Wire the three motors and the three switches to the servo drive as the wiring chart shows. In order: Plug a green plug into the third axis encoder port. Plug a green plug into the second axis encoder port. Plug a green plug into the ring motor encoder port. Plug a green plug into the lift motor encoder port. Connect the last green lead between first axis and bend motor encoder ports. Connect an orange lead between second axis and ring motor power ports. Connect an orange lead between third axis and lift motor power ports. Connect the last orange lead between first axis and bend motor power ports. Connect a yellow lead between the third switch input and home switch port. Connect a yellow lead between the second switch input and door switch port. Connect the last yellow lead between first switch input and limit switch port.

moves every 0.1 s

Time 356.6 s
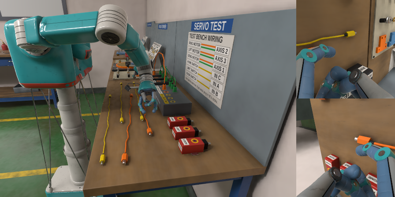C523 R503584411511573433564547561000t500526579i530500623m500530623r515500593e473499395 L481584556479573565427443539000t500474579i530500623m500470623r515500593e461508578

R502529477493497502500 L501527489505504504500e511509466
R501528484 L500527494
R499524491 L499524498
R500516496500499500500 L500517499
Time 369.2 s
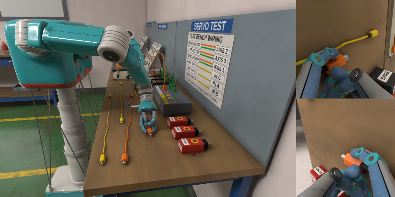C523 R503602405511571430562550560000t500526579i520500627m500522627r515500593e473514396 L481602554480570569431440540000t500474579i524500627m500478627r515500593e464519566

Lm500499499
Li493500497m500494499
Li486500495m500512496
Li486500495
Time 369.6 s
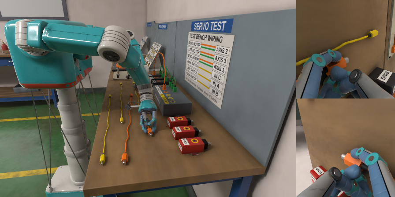C523 R503602405511571430562550560000t500526579i520500627m500522627r515500593e473514396 L481602554480570569431440540000t500474579i518500625m500478626r515500593e464519566

Li486500494m500511497
Li486500494m500512496
Li487500494m500513496
hold
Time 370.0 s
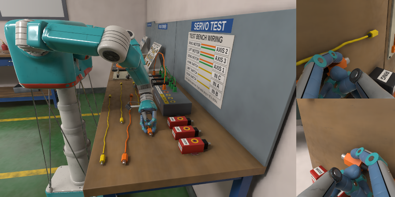C523 R503602405511571430562550560000t500526579i520500627m500522627r515500593e473514396 L481602554480570569431440540000t500474579i516500625m500477626r515500592e464519566

Li489500495m500514495
Li490500496
hold
hold
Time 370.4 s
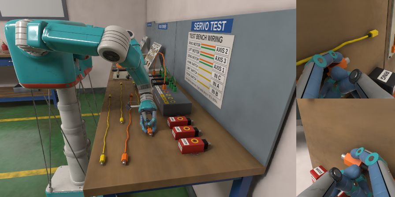C523 R503602405511571430562550560000t500526579i520500627m500522627r515500593e473514396 L481602554480570569431440540000t500474579i516500625m500477626r515500593e464519566

Li493500497m500511496
Li486500494m500511498
Lm500511497
Li487500494m500512497
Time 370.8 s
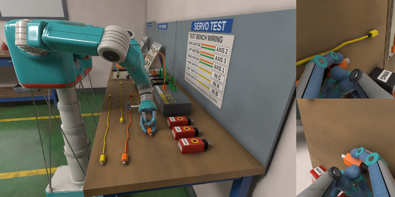C523 R503602405511571430562550560000t500526579i520500627m500522627r515500592e473514396 L481602554480570569431440540000t500474579i514500624m500476627r515500593e464519566

Li490500495m500513496
hold
Li491500496m499514496
Li492500496m499514496
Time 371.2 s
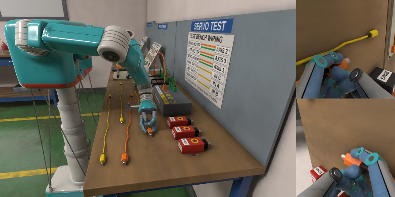C523 R503602405511571430562550560000t500526579i520500627m500522627r515500593e473514396 L481602554480570569431440540000t500474579i514500624m500477627r515500593e464519566

hold
hold
R499493501 L499493501499500498500
R499486502501500500500 L498486501498501495500
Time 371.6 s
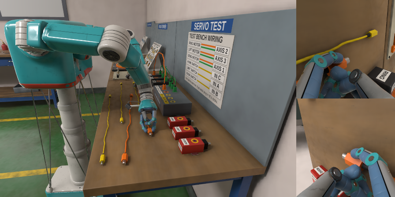C523 R503601406511571430562550561000t500526579i520500627m500520626r515500593e473513396 L481601554482571568429442541000t500474579i515500624m500476628r515500593e464518567

R499477503503500500500 L497478499497501492500
R499472505504500500500 L496473499495500490500
R498472507505501501500 L498471500492497491500
R498473509506503501500 L499471502490495492500
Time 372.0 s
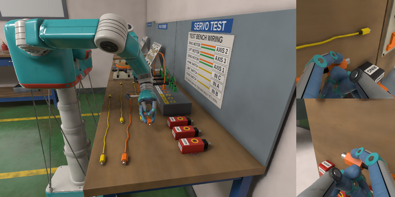C523 R503590408509576435562546563000t500526579i520500627m500520626r515500593e473505392 L481590553491579561421457544000t500474579i514500624m500476628r515500592e462508575

R499476509508505501500 L499475504489493494500
R499479509510507501500 L500479505489492496500
R500481509511508501500 L500482506489491498500
R501483509512509501500 L501483506489491499500
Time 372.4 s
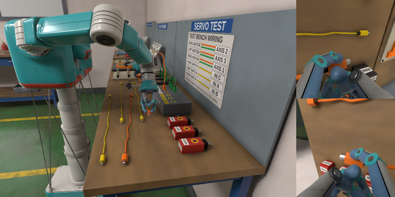C523 R503581413502585447568538563000t500526579i519500626m500518626r515500593e471500387 L481581555489588546414469540000t500474579i514500624m500476628r515500593e456501586

R501485509512510501500e496491491 L501485507489491499500
R500487509511510501500i492500498 L501487506490491499500
R500488510511509500500i491500497 L501488507490491499500
R500488510511509499500m500490497 L501489508490491499500
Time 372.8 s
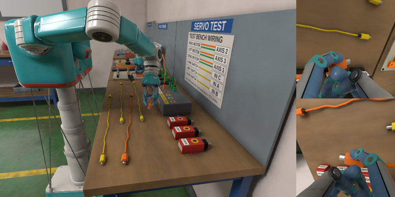C523 R503576417494593463577528558000t500526579i518500627m500518626r515500592e469497383 L482576558486595529408476532000t500474579i514500624m500476628r515500593e450498595

R501488512511510499500i491500497 L501488507490491497500
R501488514512509498500 L501488507490491495500
R502488516511509497500 L502489507491491494500
R502488517511510496500 L503489507491491494500
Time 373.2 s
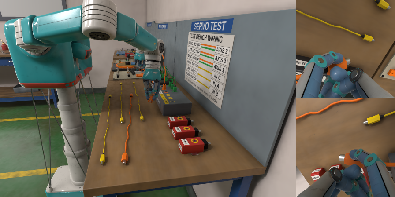C523 R504572424493598480585516550000t500526579i518500627m500519627r515500593e467495380 L483572561490599514403487522000t500474579i514500624m500476628r515500593e443496603

R503489517510510496500 L503490507491490494500
R504489518509510496500 L504490508492489494500
R504489520509511496500 L505491508493489493500
R505490520510511496500 L507491508493489493500e485494510
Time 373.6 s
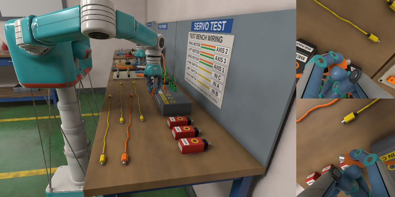C523 R506568433497600495593504536000t500526579i518500627m500519627r515500593e467495379 L486569564499600501400499507000t500474579i514500624m500476628r515500593e436495610

R505491521510510496500e500497502 L507491508492489494500
R505491522509510496500 L507490507492489493500
R506490524509510495500 L508491507492489493500
R506491525510510495500 L509493507492490493500
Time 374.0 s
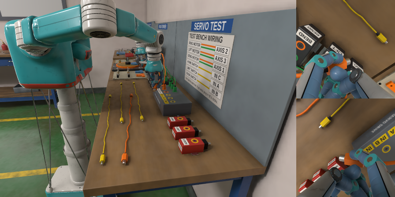C523 R509565443504599509598494521000t500526579i518500627m500519627r515500593e467494380 L490565567510599489401508489000t500474579i514500624m500476628r515500592e429493614

R507493525510509494500 L510494506492491492500
R508494527510508494500 L510494505492491491500
R508496530511507493500 L511496505492493490500
R509499532512506492500 L512498504492495489500
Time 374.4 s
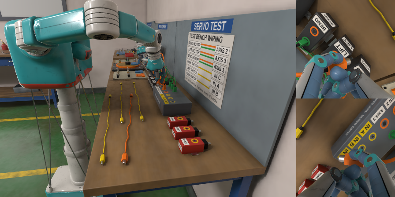C523 R513563457515596524598482508000t500526579i518500627m500519627r515500593e469496382 L495564569525595480405520476000t500474579i514500624m500476628r515500593e423494617

R509502532511504492500 L512501502492495489500
R509503533510503492500e506506514 L513502501493496489500
R509504534510503491500 L514505501493497489500
R509505533509503491500 L514507501493497489500
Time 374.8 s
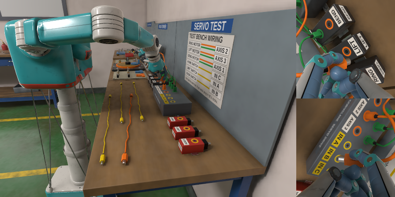C523 R518566472528588537595470499000t500526579i517500627m500519627r515500592e471499388 L502566569541586471411532468000t500474579i514500624m500476628r515500593e420497619

R509508532509503491500 L515509500493497488500
R510511531510502491500 L516512500494498488500
R511516526511500490500 L516516501493500488500
R511519519511499490500 L516519502493502488500
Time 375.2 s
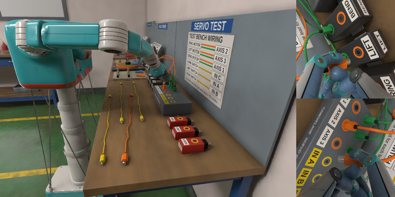C523 R523572484540577549590458492000t500526579i517500627m500519627r515500593e473508394 L510573570556574464418544462000t500474579i514500624m500477628r515500593e421502620

R509523511509499492500 L511522502495502490500
R507524506506499495500 L506524501496501493500
R502520502 L502521501498501497500e507512497
R499514500500499499500e499509503 L500515501
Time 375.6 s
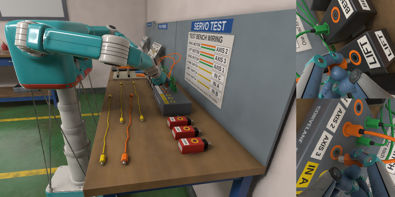C523 R525582487544571555588454490000t500526579i517500627m500519627r515500593e473519396 L513583570561568459421548462000t500474579i514500624m500476628r515500593e423510619

R499507499 L499506501
hold
hold
hold
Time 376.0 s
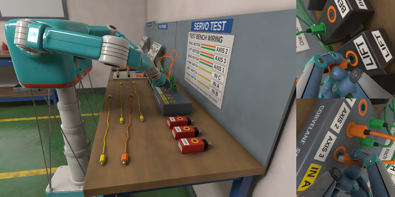C523 R525583487544571555588453491000t500526579i517500627m500519627r515500593e473520396 L512584570561568459421548462000t500474579i514500624m500476628r515500592e424510619

hold
hold
hold
hold
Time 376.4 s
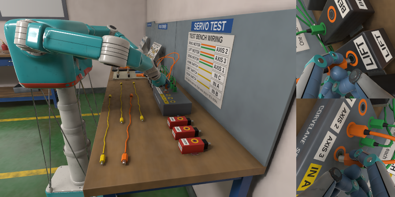C523 R525583487544571555588453491000t500526579i517500627m500519627r515500593e473520396 L512584570561568459421548462000t500474579i514500624m500476628r515500593e424510619

L499497500
hold
hold
hold
Ri486500494m500486495
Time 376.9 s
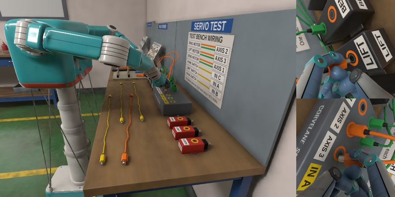C523 R525583487544571555588453491000t500526579i517500627m500519627r515500592e473520396 L512584570561568459421548462000t500474579i514500624m500476628r515500593e424510619

Rm500486494
hold
Rt500498505m500485494
hold
Rt500498506
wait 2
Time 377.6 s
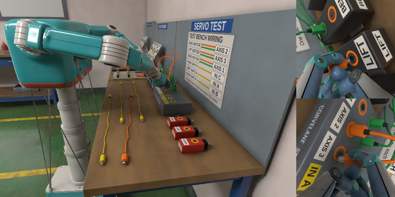C523 R525583487544571555588453491000t500526579i517500626m500519627r515500593e473520396 L512584570561568459421548462000t500474579i514500624m500476628r515500593e424510619

hold
L499498500500500499500
L499499500
L498500500499500498500
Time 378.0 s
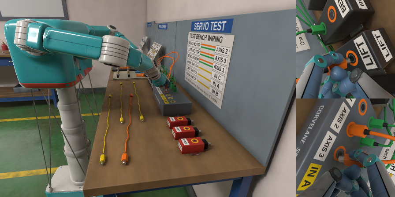C523 R525583487544571555588453491000t500526579i517500626m500519627r515500593e473520396 L512584570562567459422549462000t500474579i514500624m500476628r515500592e424510619

L498500499499500497500
L498500500499500497500
L499500500499500498500
L499501500499500498500
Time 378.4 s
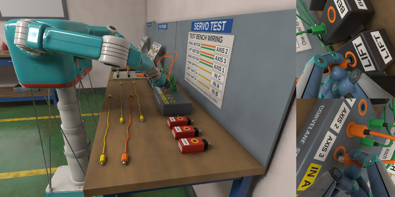C523 R525583487544571555588453491000t500526579i517500626m500519627r515500593e473520396 L512585570564564458423551461000t500474579i514500624m500476628r515500593e423511619

L499500499499500498500
L499499500
hold
hold
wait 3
